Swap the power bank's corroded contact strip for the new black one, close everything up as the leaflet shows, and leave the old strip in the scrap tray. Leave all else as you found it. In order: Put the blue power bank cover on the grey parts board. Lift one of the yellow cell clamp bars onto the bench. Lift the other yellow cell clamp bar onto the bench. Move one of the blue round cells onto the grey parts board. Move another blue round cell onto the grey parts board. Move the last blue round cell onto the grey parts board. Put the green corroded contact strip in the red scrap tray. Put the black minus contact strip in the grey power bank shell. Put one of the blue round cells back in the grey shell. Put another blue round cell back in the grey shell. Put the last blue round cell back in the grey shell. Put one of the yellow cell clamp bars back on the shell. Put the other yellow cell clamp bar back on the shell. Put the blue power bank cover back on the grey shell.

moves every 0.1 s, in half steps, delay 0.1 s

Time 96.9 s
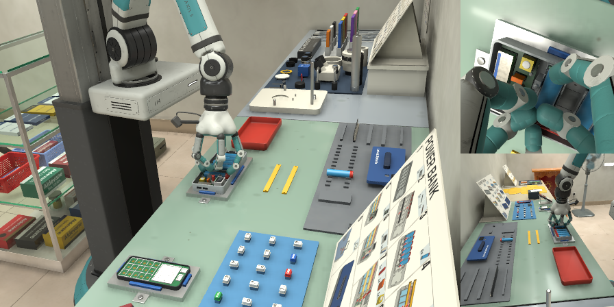C526 R481632509492597476581520555021t500486638i533486646m504505635r476526646l493498635e447486562

hold
hold
hold
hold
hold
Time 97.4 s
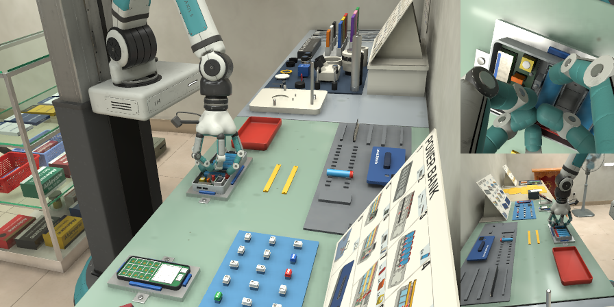C526 R481632509492597476581520555021t500486638i533486646m504505635r476526646l493498635e447486562

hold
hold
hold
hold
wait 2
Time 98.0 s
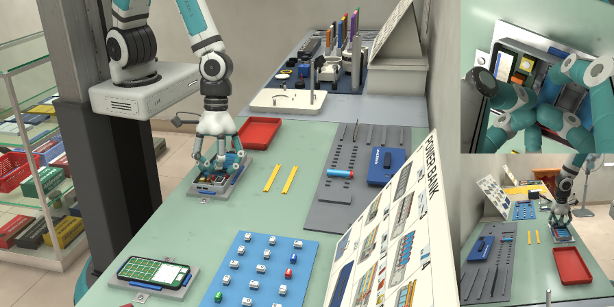C526 R481632509492597476581520555021t500486638i533486646m504505635r476526646l493498635e447486562

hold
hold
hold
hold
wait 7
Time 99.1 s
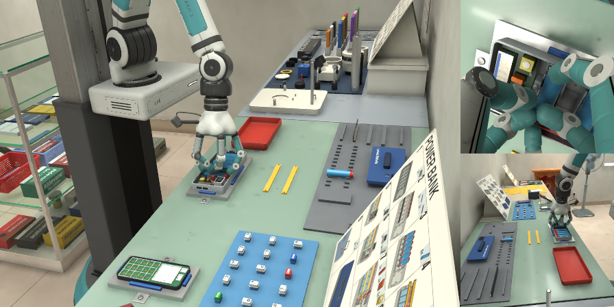C526 R481632509492597476581520555021t500486638i533486646m504505635r476526646l493498635e447486562

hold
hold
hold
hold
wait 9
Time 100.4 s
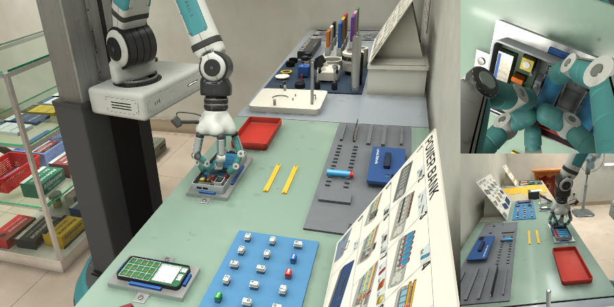C526 R481632509492597476581520555021t500486638i533485646m504505635r475526646l493498635e447486562

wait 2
R496500498492500503500
R496498500484500505500
R498496504475500508500
R499496506469500511500
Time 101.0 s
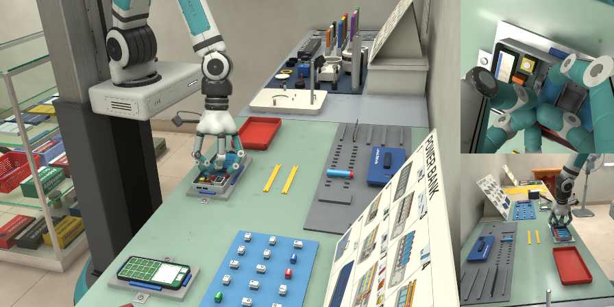C526 R481632510489594469581527553021t500486638i532486646m504505635r475526646l493498635e449486564

R501496506467500513500
R502496506467500513500
R500496504476500506500
R500496500
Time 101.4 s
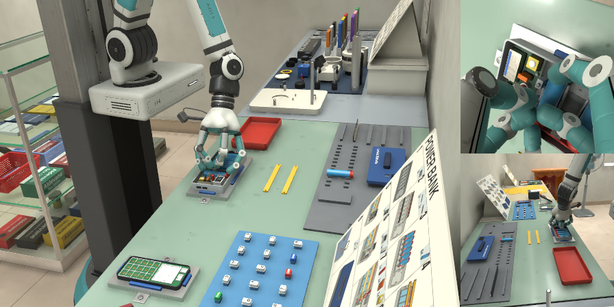C526 R481632511482583448577545545021t500486638i532485646m504505635r475525646l493498635e456487566

hold
hold
hold
hold
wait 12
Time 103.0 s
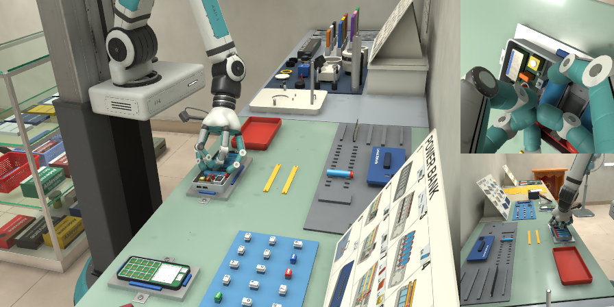C526 R481631511481582446577546543021t500486638i532485646m504505635r475525646l493498635e456488566

hold
Ri471514483
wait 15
R498498498498500500500
R498498502486500505500
R500498504477500510500
R502496506473500510500
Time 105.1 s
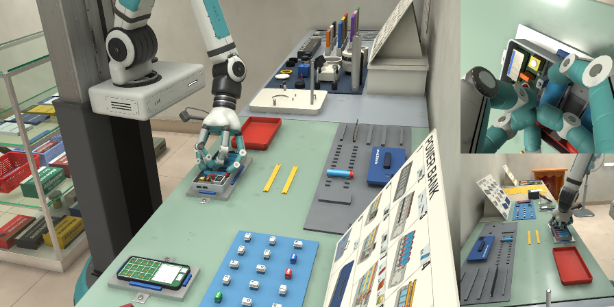C526 R481631511479578441576551540021t500486638i532485646m504505635r475525646l493498635e461489567

R502494506473498508500
R501494506475498508500
R498494504477500508500m500501501
R498496502480500506500
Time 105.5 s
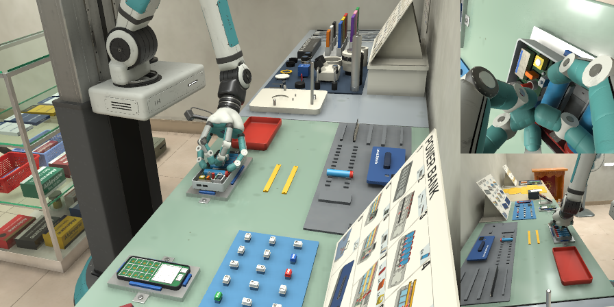C526 R482630512475564427572562530020t500486638i532485646m503504634r476525646l492497635e469494569

R498496502482500506500
R498498500488500505500r524478484
Ri472516484
hold
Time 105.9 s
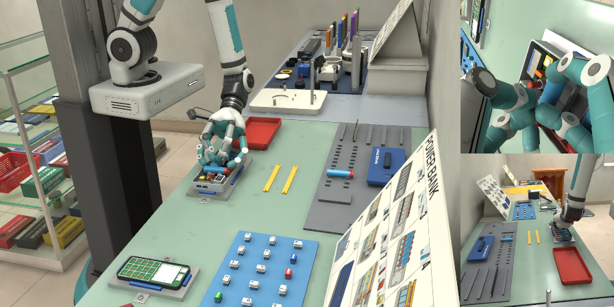C526 R482629512473556421570567524020t500486638i531483646m504504634r474524646l492498635e473496570

Rm499501500
hold
hold
R498502498499502508500t500499500i473516485m500502501r523480485l501500500
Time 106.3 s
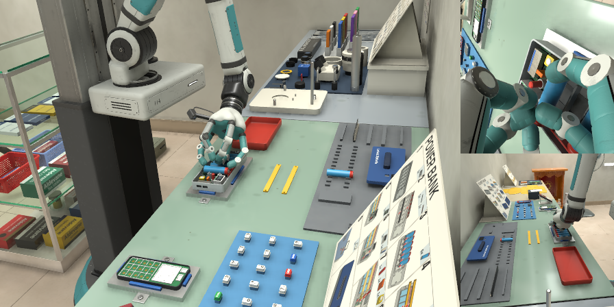C526 R482629512474556421570567524020t500486638i531483646m504504634r474523646l492498635e473496570

R500498498499502516500t500498501i475515487m501504502r522482487l499500501
R502496498502500520500t500497502i477514488m502505503r521483488l498499502
R502496498506500518500i478514488m502505502r520484488l497499501
R502492496509502513500t500498501i479514489m502504502r520485489l497499501
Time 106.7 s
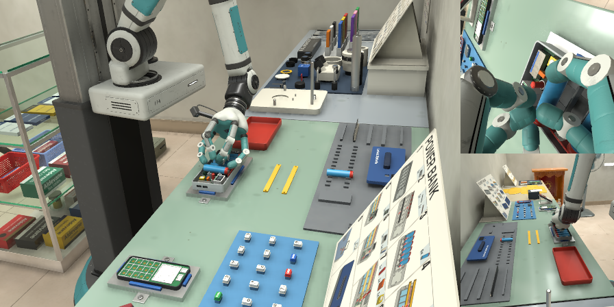C526 R483628512467553422562574525023t500484639i531483646m505507636r474524646l491497637e475497570

R499486494515502509500m502502501r519485490l497499501
R497480492522504494500t500498500i480513490
R493478493525504482500m501501501r519485490
R494486495517502487500r519486490
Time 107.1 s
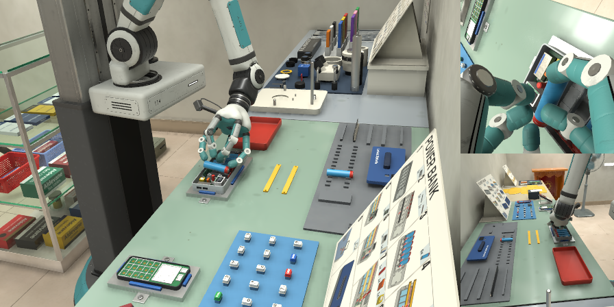C526 R483625511466565432564569535027t500482640i531484646m507510638r475524646l488496638e465491569

Ri480513490
Rr518486490
Rt500500501i481513490l499500501
R498498500
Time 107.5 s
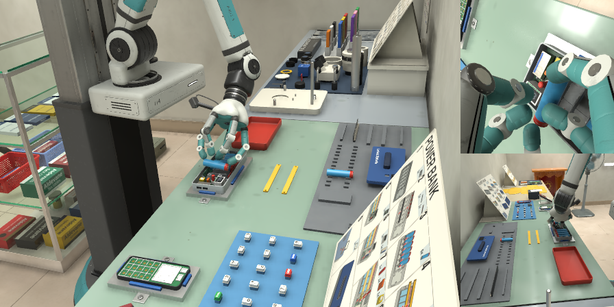C526 R483624511467568434565567536028t500481640i531484646m507510638r475524646l488496638e463490569

hold
hold
hold
hold
R526498494508502495500t500497501i484511493m502503502r516489493l497499502
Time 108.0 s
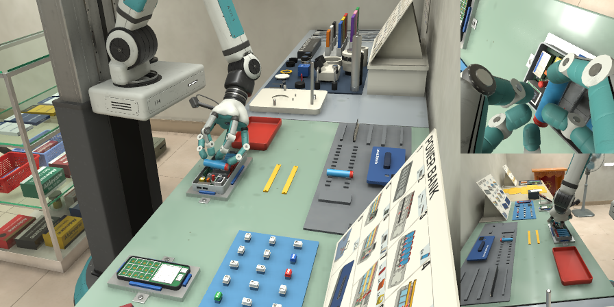C526 R483624511467568435565566537028t500481641i532484646m507510638r475524646l487496638e463490569

R559498489515502491500t500492503i492508497m507509505r511495497l490496505
R579498485519502488500i491508496r511495496l491497504
R589498482523502486500t500496502m504506503
R596496478525502484500
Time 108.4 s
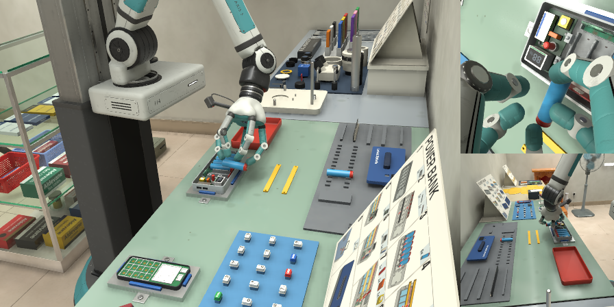C526 R500624508472579445571556544040t500474644i533486647m513518643r477527646l479493642e464491567

R598496476525502484500r510492496
R598496474525502486500
R600496471527502484500
R602496471527502484500
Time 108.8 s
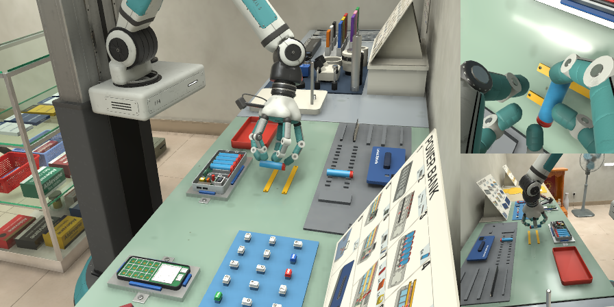C526 R523624503480591462577538551040t500474644i533486646m513518643r477527647l478493643e470496561

R602494471525502484500
R594496474525502484500l501500500
R585502479523500484500
R571510480521500486500
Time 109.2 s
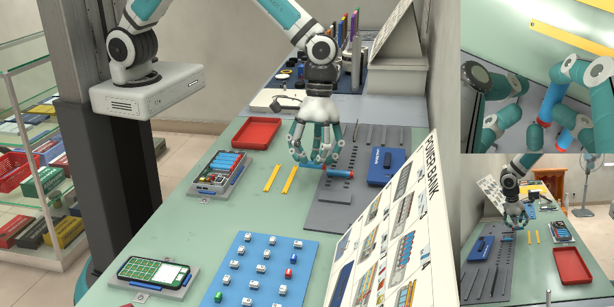C526 R547625498492598482581517556040t500474644i533486646m513518643r477527647l479493643e478506553

R557518483517502489500
R535528489513502491500
R513530493509502493500
R502518496506500496500
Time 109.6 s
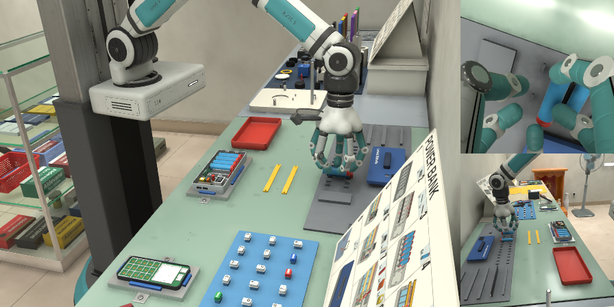C526 R554630496496600491582508556040t500474644i533486646m513518643r477527647l479493643e483514548

hold
hold
hold
hold
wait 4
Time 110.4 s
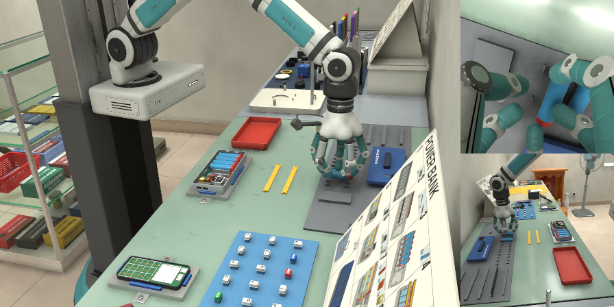C526 R554631496497600492582507557040t500474644i533486646m513518643r477527647l479493643e483514547

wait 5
R497508492
R497518486
R497516488
R496510496
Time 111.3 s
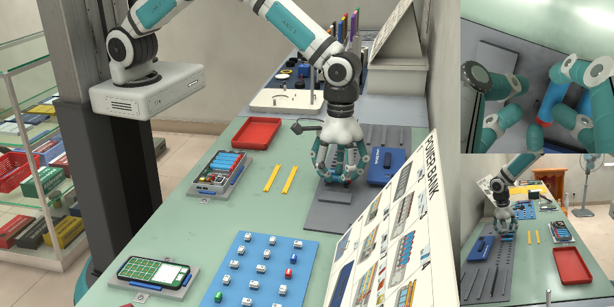C526 R554634494497600492582507557040t500474644i533486646m513518643r477527647l479493643e484516546

R496504498
R498504500l499500500
R498502498t500497501i493506497m502503501r508495497l496499501
Rt500492502i499504499m506508503r504500499l490497503
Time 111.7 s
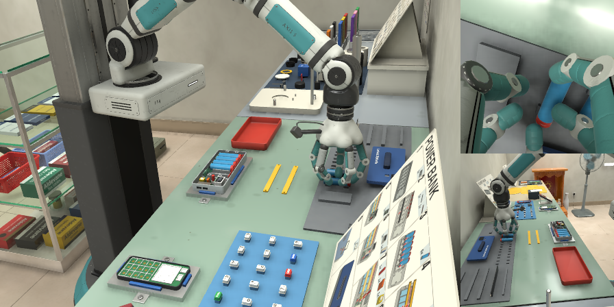C526 R554635493497600492582507557040t500474644i533486646m513518642r477527646l478493643e484517546

Rt500489503i502503500m509512504r501504500l486496504
Rt500491502i503502500m509512504l488496503
Ri503502500r500504500
Ri503502500m502503500r500504500
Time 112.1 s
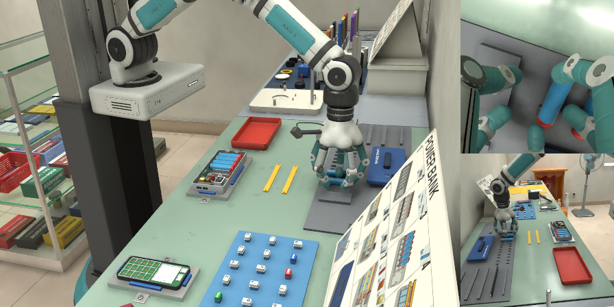C526 R554635493497600492582507557058t500463647i535487646m522530647r478529646l465489646e484517545

Rt500499500m501501500
Rt500498500i503502501r500503501l499499500
Rt500495500i506500501m502503500r498505501l496499500
Rt500496500r497505500
Ri505499500r498503500
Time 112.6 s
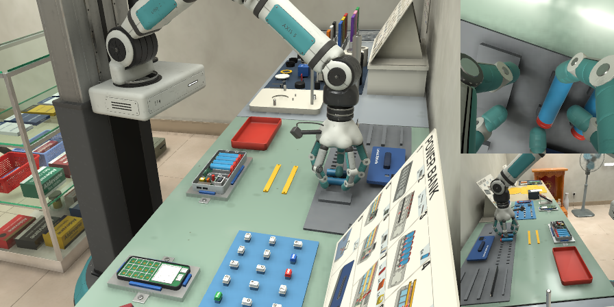C526 R554635493497600492582507557066t500459647i540488647m524533646r476535647l461487647e484517545

Ri501499500r499500500
R498490500i499499500r500498500
R498484500
Ri498500500
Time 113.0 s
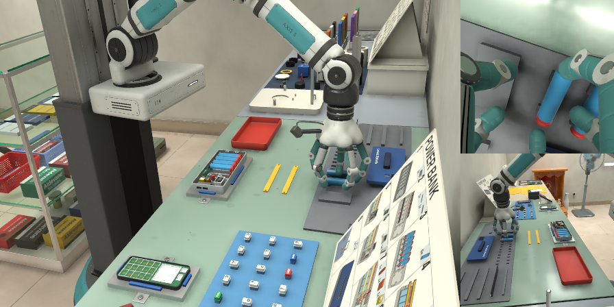C526 R554634493497600492582507557068t500458647i541487647m524534646r475535647l460487647e484516546

hold
hold
R500486500t500501500i499500500r501499500l501500500
R496474502t500506498i492502498m496494498r505494498l507502498
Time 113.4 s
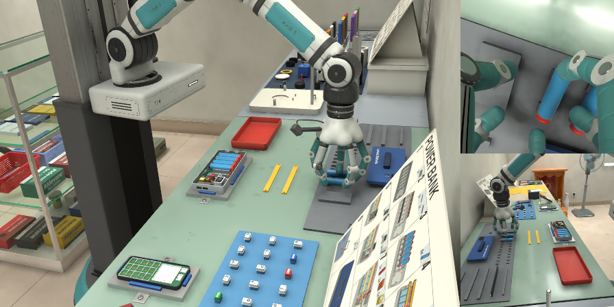C526 R554632493497600492582507557067t500459647i540487647m524534646r475534647l460487647e483516546

R479464510502494500500t500502500i498501500m499499500r501499500l501500500
R453462518502488500500t500503499i495502499m498497499r503496499l504501499
R428474528504482498500t500508498i489504496m494491497r507490497l511503497
R411490538506478498500t500500501i501499501m500500501r500500501l500500501
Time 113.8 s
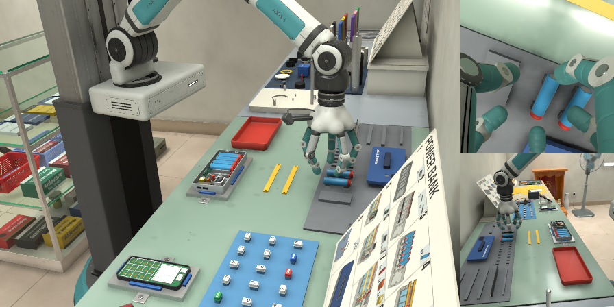C526 R545626497499600494577505564056t500463646i534489646m521530645r479529646l465489645e476506549

R405498542508476497500t500498501i504499501
R405500542508476499500r496506502
R405500542506474499500
R405500544506474498500r499501500
